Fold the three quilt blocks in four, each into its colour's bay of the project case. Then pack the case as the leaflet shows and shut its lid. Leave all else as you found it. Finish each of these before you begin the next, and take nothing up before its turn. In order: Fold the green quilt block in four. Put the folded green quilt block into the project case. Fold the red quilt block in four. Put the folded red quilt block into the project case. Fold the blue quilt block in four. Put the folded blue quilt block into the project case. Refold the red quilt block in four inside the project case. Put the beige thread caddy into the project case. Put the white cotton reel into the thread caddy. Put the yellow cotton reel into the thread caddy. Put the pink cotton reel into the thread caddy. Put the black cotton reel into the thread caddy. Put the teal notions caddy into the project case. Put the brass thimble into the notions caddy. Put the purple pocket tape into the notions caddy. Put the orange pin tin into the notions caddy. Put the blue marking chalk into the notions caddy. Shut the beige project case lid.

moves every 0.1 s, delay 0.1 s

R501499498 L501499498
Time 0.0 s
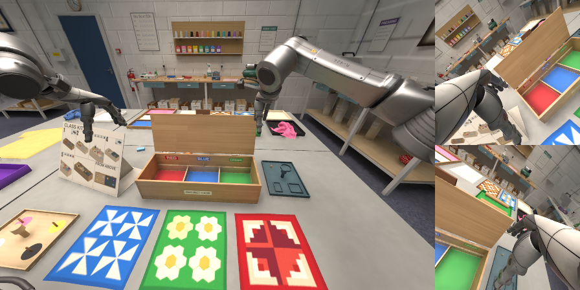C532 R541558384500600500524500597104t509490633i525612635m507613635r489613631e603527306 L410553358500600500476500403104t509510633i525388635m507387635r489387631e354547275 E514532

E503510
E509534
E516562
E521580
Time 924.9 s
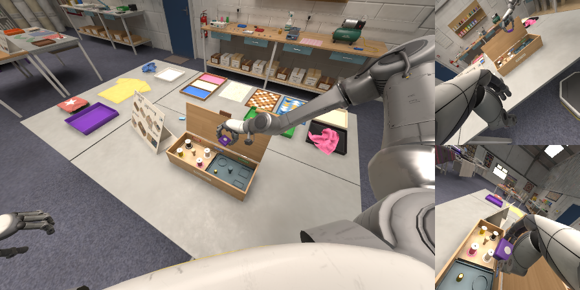C550 R511633368477597508426477563044t514521634i526580635m507581635r489546560e609535333 L372622264500600500445500416043t514479634i525420635m507420635r489419631e366500197 E488550

R512530485496504489500t496511498e480501511
R511528482496503489500t496511498e484504509
R511527480495502489500t496511498e485506508
R512526479495500489500t496511498e490509506
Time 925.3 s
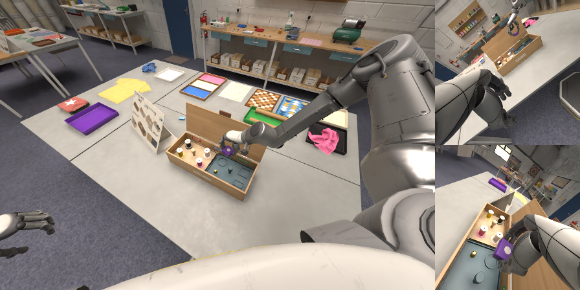C550 R516646361492600503427493568044t514521634i526580635m507581635r489546560e601535338 L372622264500600500445500416043t514479634i525420635m507420635r489419631e365500197 E488550

R515524481495498490500t496511498e495512503
R522522487496495493500t496511498e507514497
R529521493496492495500t496511498e518513492
R535520500497491496500t496511498e519512490
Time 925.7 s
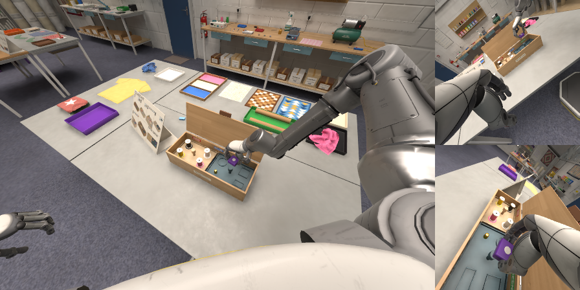C550 R524656354505600496424507564044t514521634i526580635m507581635r489546560e601540338 L372622264500600500445500416043t514479634i525420635m507420635r489419631e366500197 E488550

R535519504497491496500t496511498e514509492
R529521503497491496500t496511498
R520523502497492497500t496511498
R512528501498495498500t496511498
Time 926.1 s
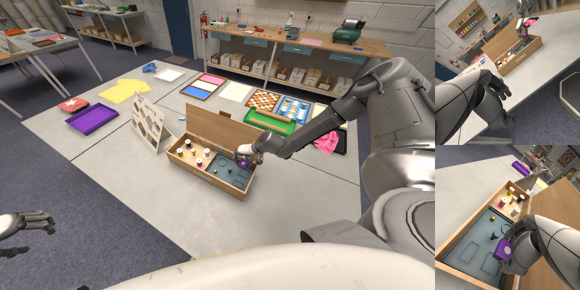C550 R536666356512599492416514553044t514521634i526580635m507581635r489546560e607545335 L372622264500600500445500416043t514479634i525420635m507420635r489419631e365500197 E488550

R507530500t496511498
R505528499t496511498
R504523498t496511498
R502513498501500500500t496511498
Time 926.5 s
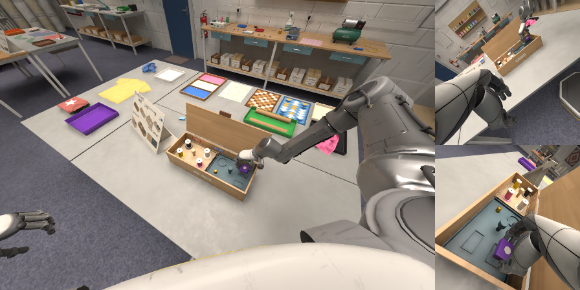C550 R540679356514599491415516550044t514521634i526580635m507581635r489546560e608556334 L372622264500600500445500416043t514479634i525420635m507420635r489419631e365500197 E488550

Rt496511498
Rt496511498
Rt496511498
Rt496511498m500495499
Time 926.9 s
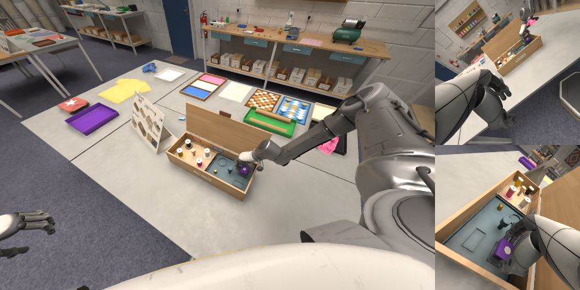C550 R540681356514599492415516550044t514521634i526580635m507581635r489546560e608560333 L372622264500600500445500416043t514479634i525420635m507420635r489419631e365500197 E488550

R501500500t496511498
Rt496511498 L501499499
R501501500t496511498
R501502501501501501500t496511498
R501504502502502502500t496511498
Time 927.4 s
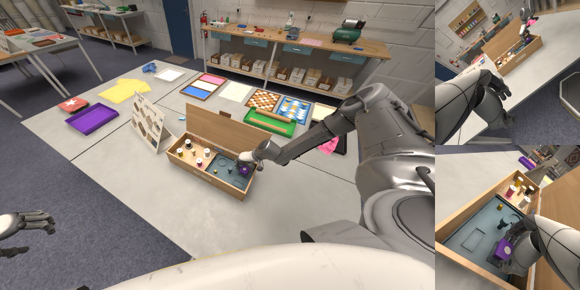C550 R540681356514599492415516550044t514521634i526580635m507581635r489546560e608560333 L372622264500600500445500416043t514479634i525420635m507420635r489419631e365500197 E488550

R502505501t496511498
R502506500t496511498
R501506499t496511498
R501505499t496511498
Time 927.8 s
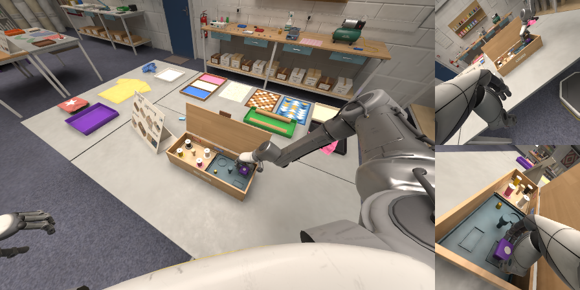C550 R540684357512599493416514552044t514521634i526580635m507581635r489546560e609564332 L372622265500600500445500416043t514479634i525420635m507420635r489419631e365500197 E488550

R500504499t496511498
R500504499t496511498
Rt496511498
R501501499t496511498
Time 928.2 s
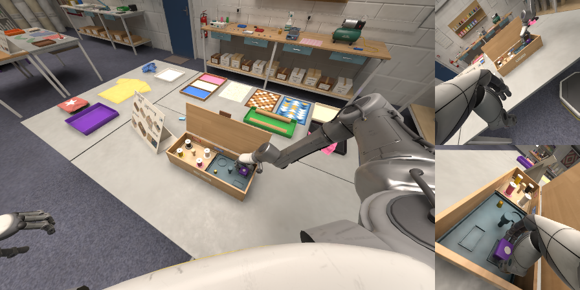C550 R540686357512599493416514552044t514521634i526580635m507581635r489546560e609566331 L372622264500600500445500416043t514479634i525420635m507420635r489419631e365500197 E488550

Rt496511498
Rt496511498
Rt496511498
Rt495511498
R501500499t495511498
R501502500t495511498
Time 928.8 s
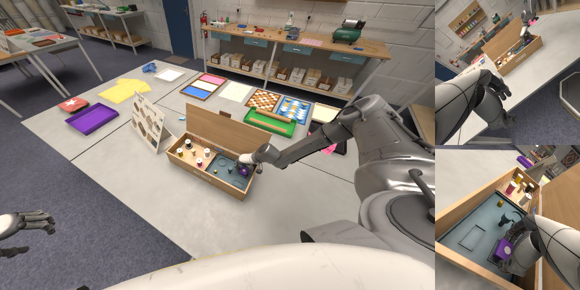C550 R540687357512599493416514552044t514521634i526580635m507581635r489546560e609567331 L372622264500600500445500416043t514479634i525420635m507420635r489419631e365500197 E488550

R501502500t495511498
R501502499t495511498
R500502499t496511498
Rt496511498
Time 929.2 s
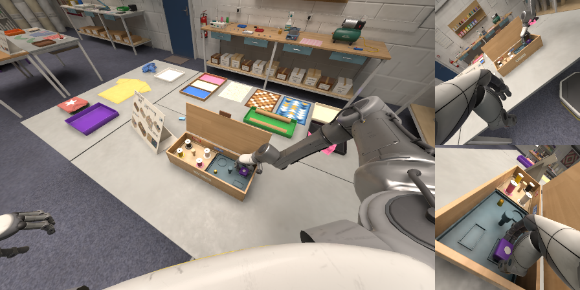C550 R540688357512599493416514552044t514520634i526580635m507580635r489546560e609568331 L372622265500600500445500416043t514479634i525420635m507420635r489419631e365500197 E488550

R500500499t496511498
Rt496511498
Rt496511498
Rt496511498
Rt497506499i500497500m500498500
Rt500501500i500499500m500499500
Rt500499500i500501500m500501500
hold
Ri500501500m500501500
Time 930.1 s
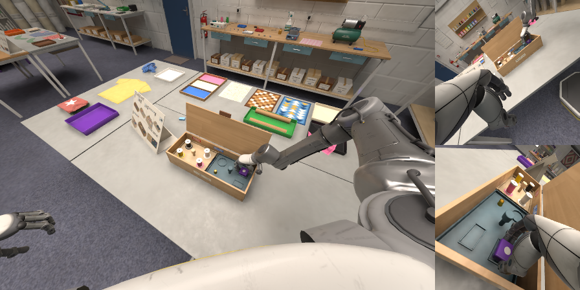C550 R540688357512599493416514552046t513518634i526580635m507581635r489546560e609568331 L372622265500600500445500416043t514479634i525420635m507420635r489419631e365500197 E488550

Rt500499500i500502500m500502500
Rt500498500i500502500m500503500
Rm500502500
Ri500501500
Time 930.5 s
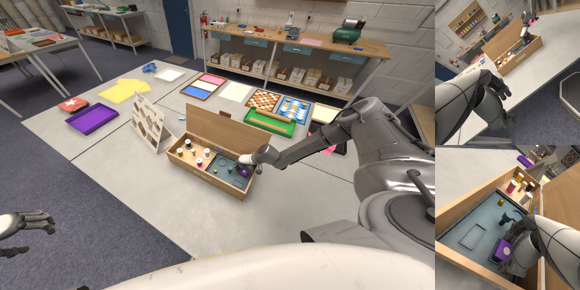C550 R540688357512599493416514552050t513517634i526583635m507583635r489546560e609568331 L372622264500600500445500416043t514479634i525420635m507420635r489419631e365500197 E488550

Rt500501500r500499503
Ri500501500r500498506
Rm499501500r500497507
Rr500499506
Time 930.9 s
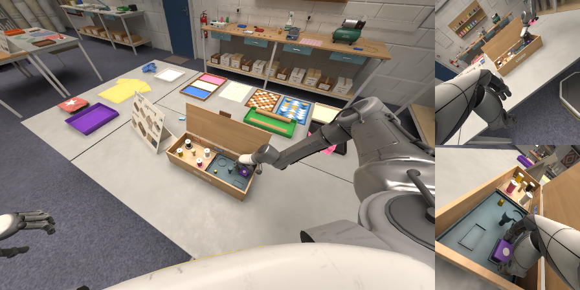C550 R540688357512599493416514552051t513517634i526583635m507584635r489545563e609568331 L372622265500600500445500416043t514479634i525420635m507420635r489419631e365500197 E488550

hold
hold
R500492500
R500484500
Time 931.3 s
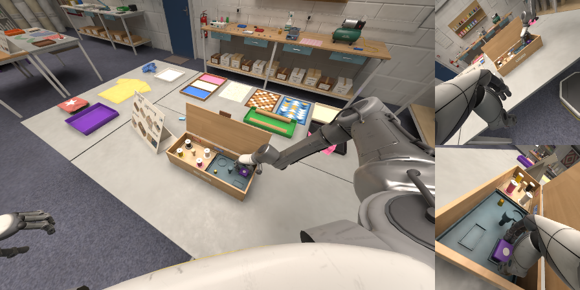C550 R540688357512599493416514552051t513517634i526584635m507585635r489544569e609568331 L372622265500600500445500416043t514479634i525420635m507420635r489419631e365500197 E488550

R499477500i499501500
R497472500r500499501
R496470500r500499502e495469508
R496470498500501500500e496471506
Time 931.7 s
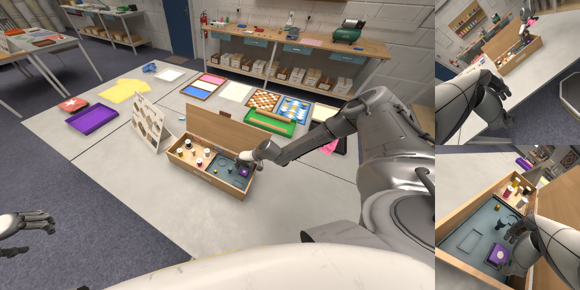C550 R539679357512599493416513552051t513517634i525585635m507585635r489544570e609560332 L372622264500600500445500416043t514479634i525420635m507420635r489419631e365500197 E488550

R497471497500503501500e500473502
R499471496500506501500e502474500
R501472494501508501500e503476498
R503472492501509501500
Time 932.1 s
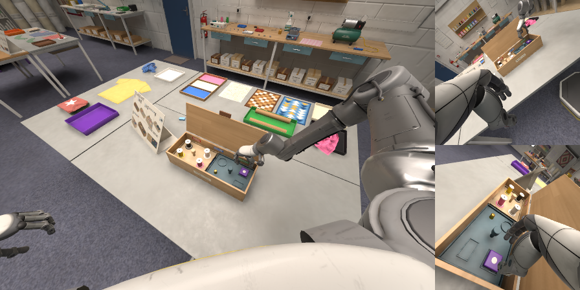C550 R537667356510599493418512556051t513517634i525585635m507585635r489543571e610548333 L372622264500600500445500416043t514479634i525420635m507420635r489419631e365500197 E488550

R504471490501509502500
R505472488501510502500e515485488
R507473487501510501500e521492483
R508474487501509501500e523494481
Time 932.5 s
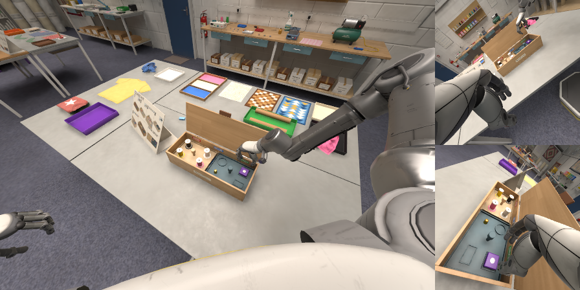C550 R538654353507600494427509567051t513517634i525585635m506585635r489543571e615539329 L372622264500600500445500416043t514479634i525420635m507420635r489419631e365500197 E488550

R508478487500507501500e520496482
R506484490500506501500
R504491494
hold
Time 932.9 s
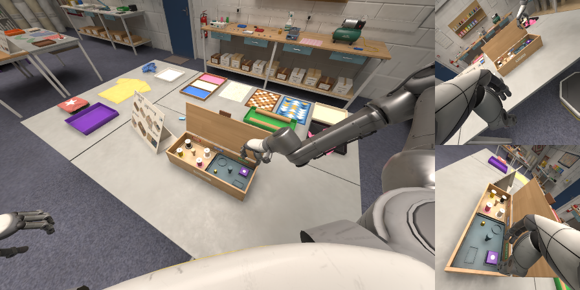C550 R541645348505600494435508576051t513517634i525585635m506585635r489543571e623537322 L372621265500600500445500416043t514479634i525420635m507420635r489419631e365500197 E488550

hold
hold
hold
hold
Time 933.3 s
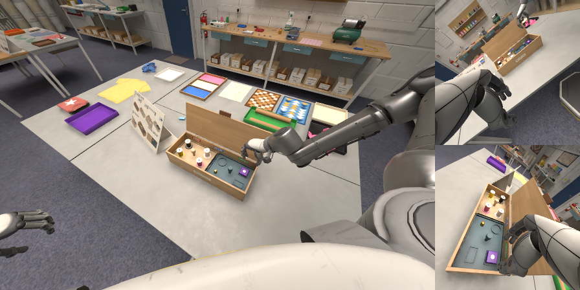C550 R541644348505600494435508576051t513517634i525585635m506585635r489543571e624536321 L372622265500600500445500416043t514479634i525420635m507420635r489419631e365500197 E488550

B500501499
B500504494
B500508487
B500512479
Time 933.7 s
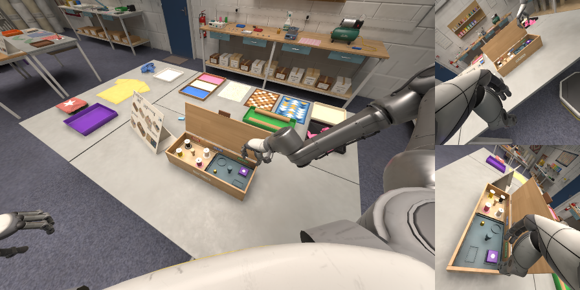C550 R541644348504600494435507576051t513517634i525585635m506585635r489543571e623536322 L371621265500600500445500416043t514479634i525420635m507420635r489419631e365500196 E488550

B501517472
B501521466
B501525459
B501529453
